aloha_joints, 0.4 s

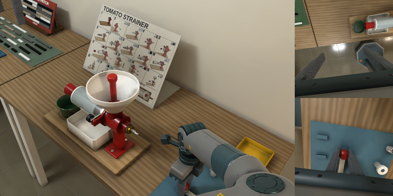R joints 97 41 -120 102 -90 64 -30, 597 -256 29, 0 0 -100, 100 -1 0, 25. L joints -19 129 28 94 127 -92 20, 516 472 441, 0 0 -100, 0 -100 0, 128. Torso joints 699. Base. Camera 93 -508 888, 58 49 -65, 65 -76 2
[-0.323, 2.251, 0.494, 1.634, 2.214, -1.601, 0.355, 1.00, 1.687, 0.719, -2.095, 1.779, -1.580, 1.113, -0.526, 0.20, 0.699, 0.000, 0.000, 0.000]

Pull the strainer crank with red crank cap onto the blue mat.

[-0.323, 2.251, 0.494, 1.634, 2.214, -1.601, 0.355, 1.00, 1.667, 0.711, -2.099, 1.767, -1.594, 1.100, -0.522, 0.32, 0.699, 0.000, 0.000, 0.000]
